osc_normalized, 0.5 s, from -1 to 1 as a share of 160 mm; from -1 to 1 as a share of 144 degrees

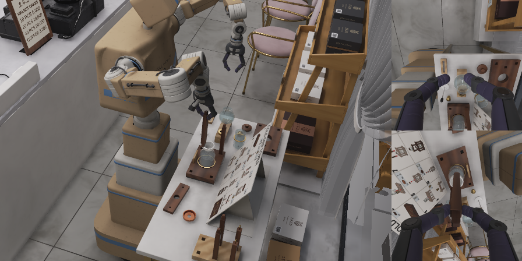R 314 -110 335, 8 24 -97, -94 34 0, 11, tips 0 -15 144, 0 12 144. L 318 349 281, 0 0 -100, 100 4 0, 21, tips 0 19 146, 0 -19 147. Base. Camera 650 -1474 1483, -20 72 -66, 95 31 5

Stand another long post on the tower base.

[-0.174, 0.605, -0.248, -0.001, -0.002, 0.109, 1.00, 0.000, 0.000, 0.000, 0.000, 0.000, 0.000, -0.001, 0.004, -0.001, 0.000, 0.000, 0.000, 0.66, 0.000, 0.000, 0.000, 0.000, 0.000, 0.000, 0.000, 0.000, 0.000]
